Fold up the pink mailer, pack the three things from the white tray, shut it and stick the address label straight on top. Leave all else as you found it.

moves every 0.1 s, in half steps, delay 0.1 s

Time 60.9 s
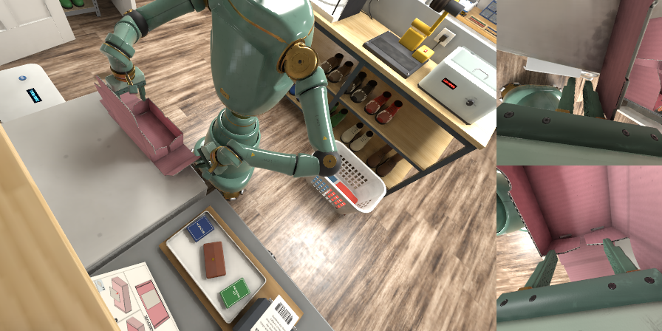C557 R430678409500600499429499429075e423645479 L492699366444580522442443558014e594639345

L491476508
L491468508
L488464510
L482462513
L478462518
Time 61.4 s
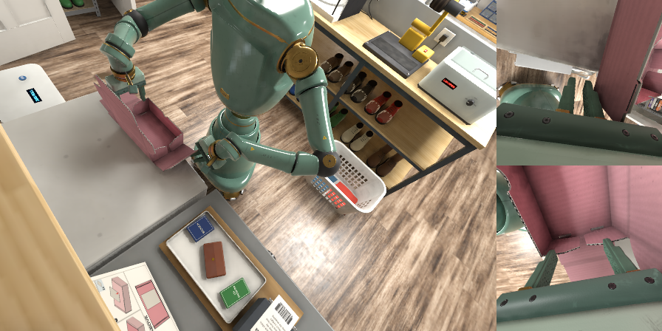C557 R430678410500600499429499429075e423645479 L490692368444580522442443558014e592638344

L475464520
L471468525
L468474528
L468480528
L477490517
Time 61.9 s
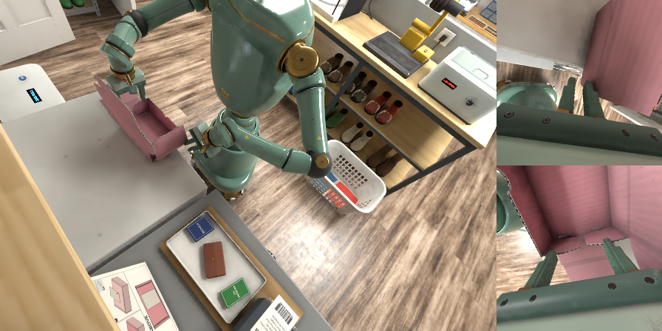C557 R430678409500600499429499429075e423645479 L484684375444580522442443558014e585639343

L492498503
L516504480
L532508461
L528506451498496504500
L512500448494490509500
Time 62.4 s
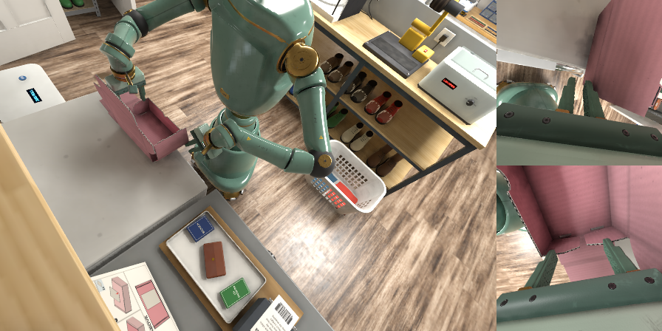C557 R430678409500600499429499429075e423645479 L486684371443579522442443558014e587638342

L481490444486482519500
L453482437479476527500
L440476436477472531500
L444476441479472530500
L464484461485482521500
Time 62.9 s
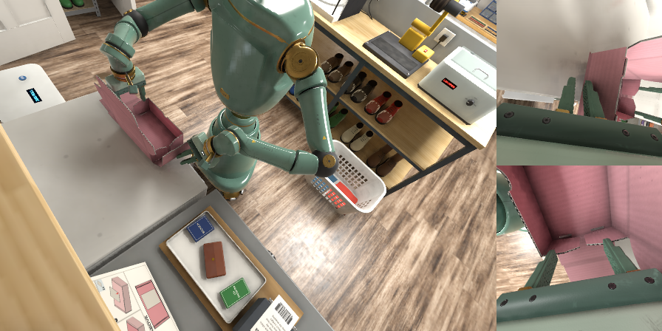C557 R430678409500600499429499429075e423645478 L479679355426567498443440556014e591639344

L486494485494492509500
hold
L497500499
L494500502500500500540
L481500512500500500540
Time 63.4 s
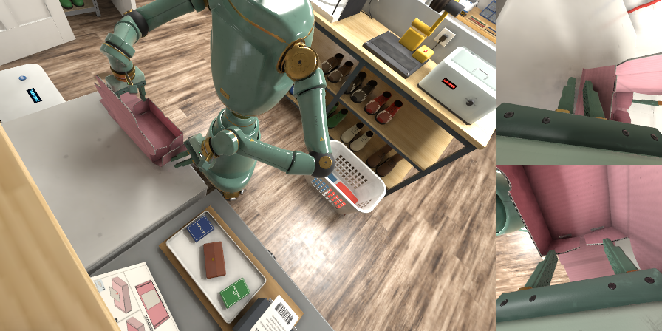C557 R430678409500600499429499429075e423645479 L476678352422562490444439555014e590642345

L467500523500500500537
L463500528
L466498529499500498500
L469496529498500497500
L470492528497500495500
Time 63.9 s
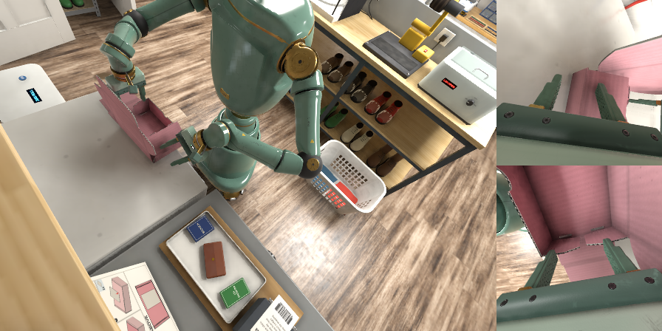C557 R430678409500600499429499429075e423645478 L468677358423562490444439556056e582647346

L472492527494502494500
L473492524492502491500
L472494523491500489500
L473496522489500490500
L478500521488500489500e449498502
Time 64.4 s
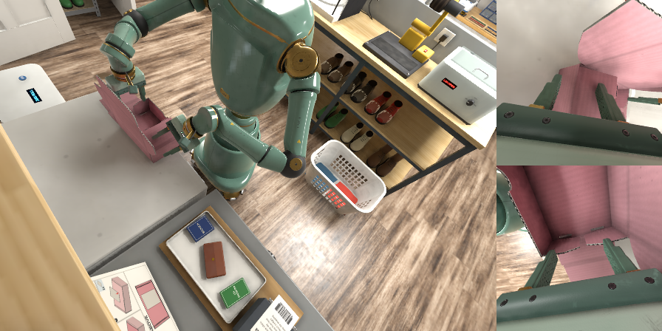C557 R430678409500600499429499429075e423645478 L461675365427567486440447560056e570650347

L482500516490500488500e452496502
L486502509493500493500e469498503
L494502502498500497500
hold
hold
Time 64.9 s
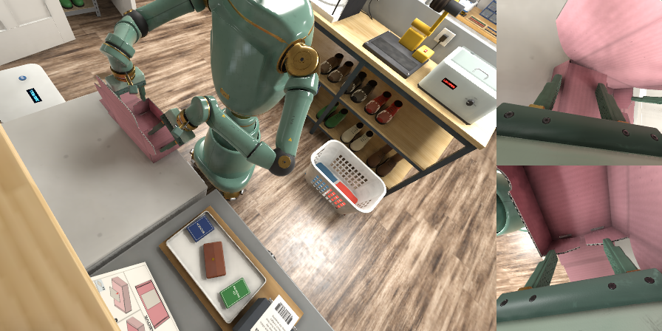C557 R430678409500600499429499429075e423645478 L459675368431570482437455563056e560650347

hold
hold
hold
L497504499
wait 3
L499512498489500490492
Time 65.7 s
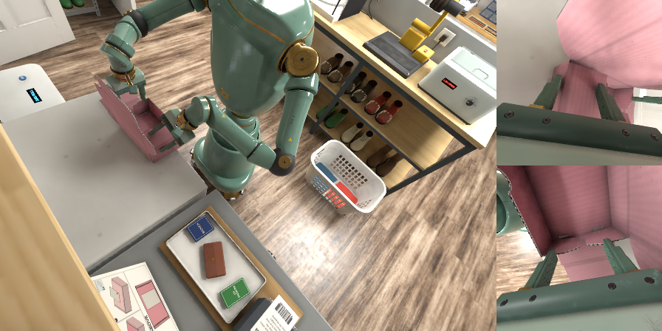C557 R430678409500600499429499429075e423645478 L459675368431570482437455563056e560650347

L499520498478498481500
L496522498473498477500
L496522498475500476500
L497522495475500476500
L498520497475500476500
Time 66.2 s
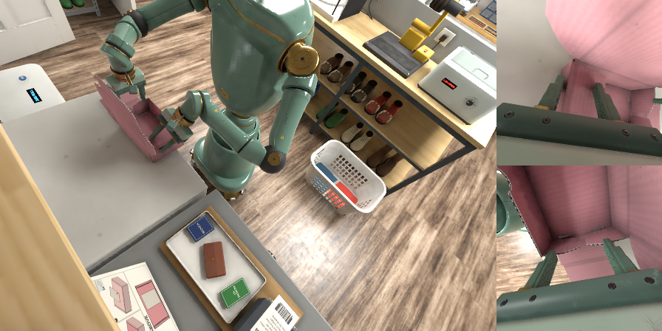C557 R430678409500600499429499429075e423645478 L459679368443576469431476569049e552650349

L501522494475500476500
L506528491477500474500
L510532486483498480500
L512530485488498489500
L507520489494500494500
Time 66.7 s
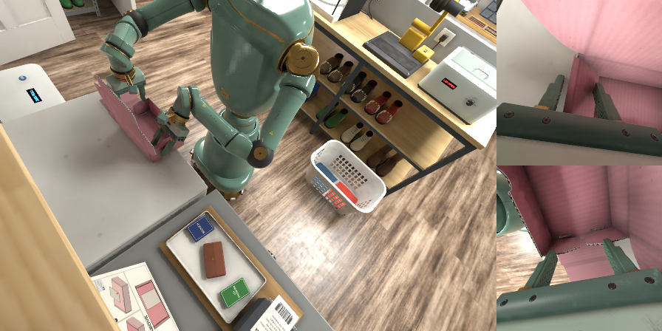C557 R430678409500600499429499429075e423645478 L460685366459578453429505570049e543651353

hold
hold
L499502498
L499502498499500498493
hold
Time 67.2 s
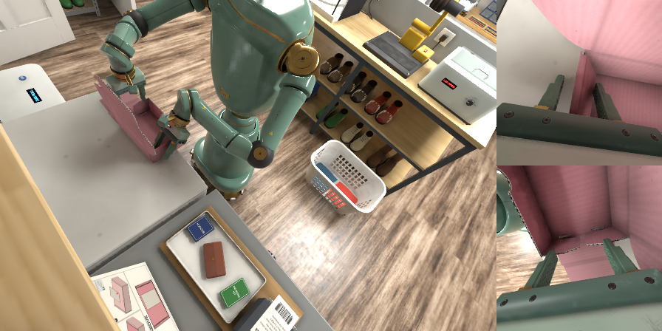C557 R430678409500600499429499429075e423645478 L461688365461578451429509570049e544652353

L497502499500500500493
hold
L498502497500500500493
hold
L498502494499498498493
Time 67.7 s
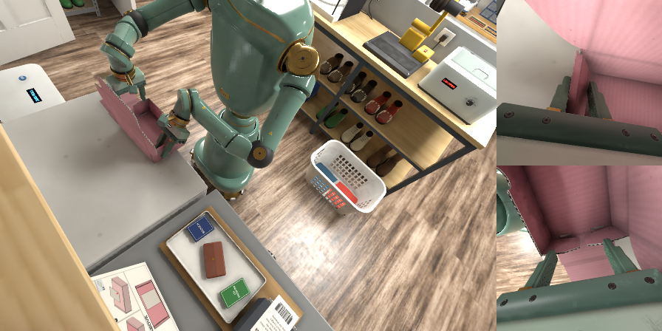C557 R430678409500600499429499430075e423645478 L461688365460578451430509571029e544652353

hold
L498504494498498497493
hold
L500506496498500497493
hold
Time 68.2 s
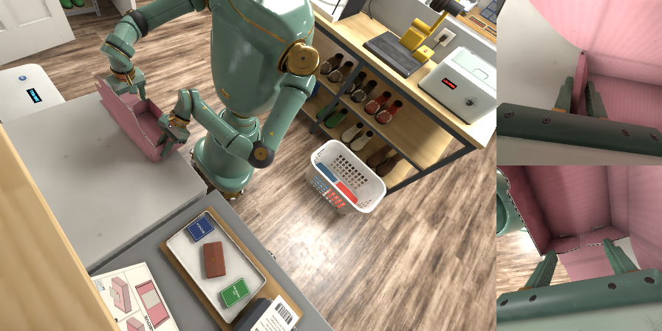C557 R430678409500600499429499430075e423645478 L461687365459578452429507571021e544652353

L498508497497498495493
hold
L496506500497498495495
hold
L495506503498498497496
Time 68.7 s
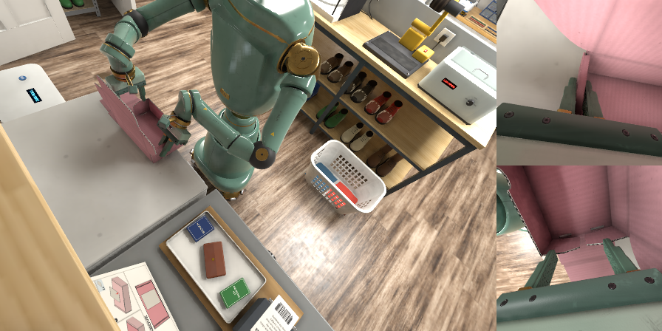C557 R430678409500600499429499430075e423645478 L462687364459577451429507571011e545652353

hold
L495508503498498497497
L495504503503498501497e501496497
L497502502510498508497
L498500501515498512497
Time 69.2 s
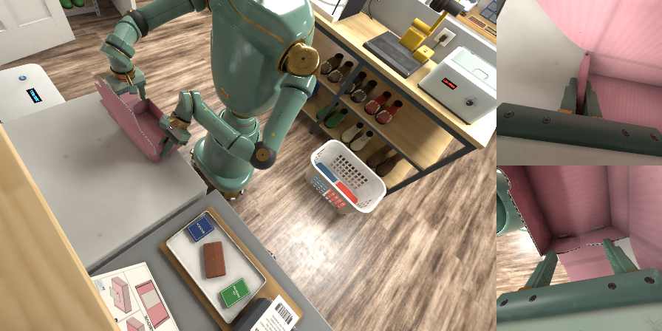C557 R430678409500600499429499429075e423645478 L461687364458578453429504571010e546651352

L498498501515500512497
L500496500511500510504
L498496501509502506500
L500500500503502501500
L500500500498502497500
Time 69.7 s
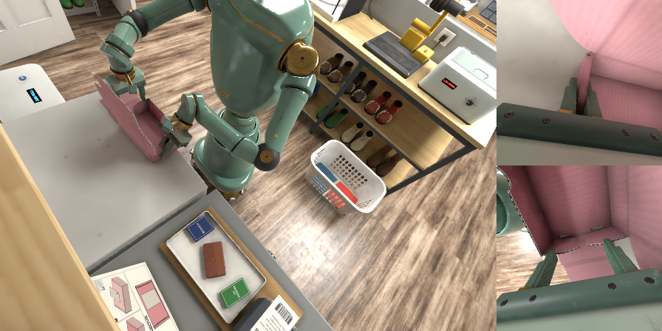C557 R430678409500600499429499430075e423645479 L461687364454577457428496570010e549652351

L500502500498502497500
L500502500502502499500
hold
hold
L500508500498502497508
L500516500495502492500
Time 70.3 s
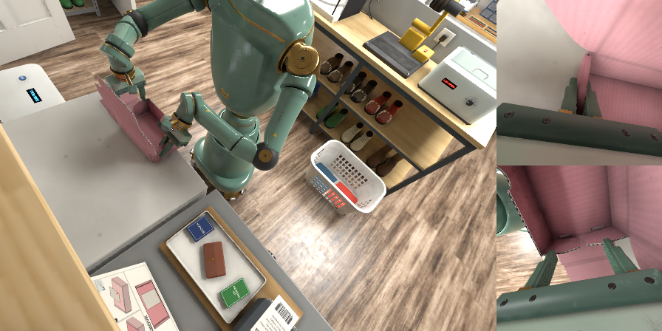C557 R430678409500600499429499430075e423645478 L461688364456578455428500570009e548652352

L500522500
L502528499
L502528499498500497508
L501522497501500497500
L499522498
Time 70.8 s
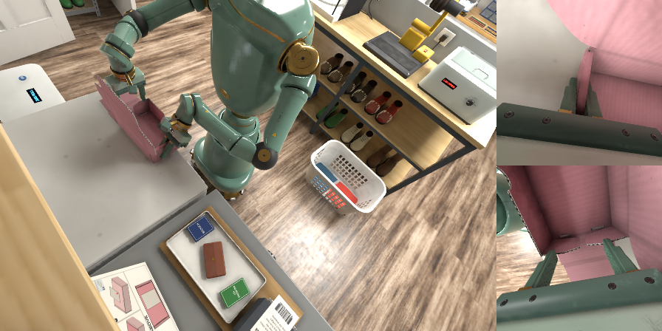C557 R430678409500600499429499430075e423645478 L462690364457578454429502570010e547652352

L498522497498500501500
hold
hold
R499496503 L498518497
R498470508502504499500 L498516497
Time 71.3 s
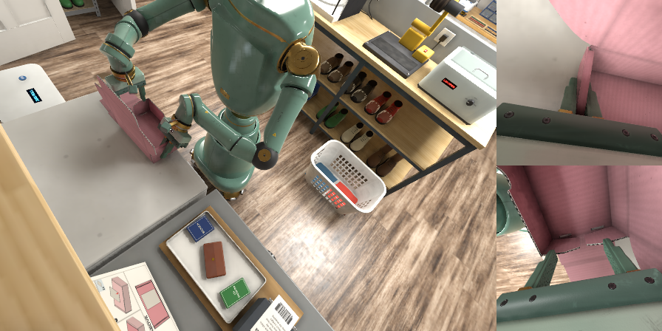C557 R430678409500600499429499430075e423645478 L462690365458579455429502570010e547652352

R495460522498522497500 L500512496
R496468538496542493500 L498510497
R494482551495556489500e479488563 L498508497
R493490556494564487500e483496575 L498504497
R490496559494568487500e488498581 L498504497497502502500
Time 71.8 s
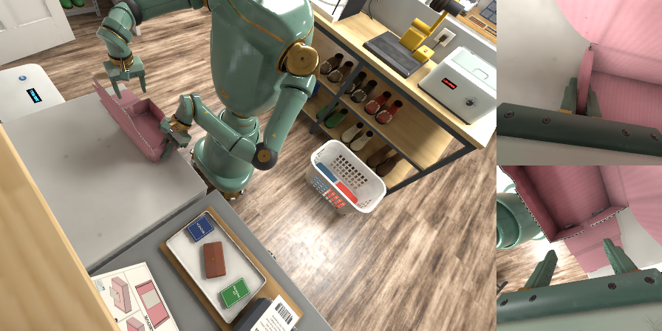C557 R430671417504600496413502451076e418638487 L462690365458579456429502570010e547653352

R489502557495568484500 L496504498497506502500
R485508552498568482500 L496504498497508502500e503490493
R484514546500568481500 L498504497497508502500
R482518542502566480500 L498506497498508501500
R482522542502566480500 L499506498498506501500
